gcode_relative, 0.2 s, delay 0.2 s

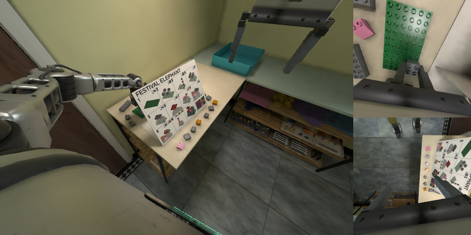R 444 -25 1219, 0 0 -100, 0 100 0, 110. L 475 432 814, 0 0 -100, -21 -98 0, 30. Base. Head 25 50. Camera 110 33 1346, 58 27 -77, 42 -91 0

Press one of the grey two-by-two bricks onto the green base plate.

T2 G91 G1 X0.5 Y-0.8 Z-1.2 A0.0 B0.0 C0.0 S0.1
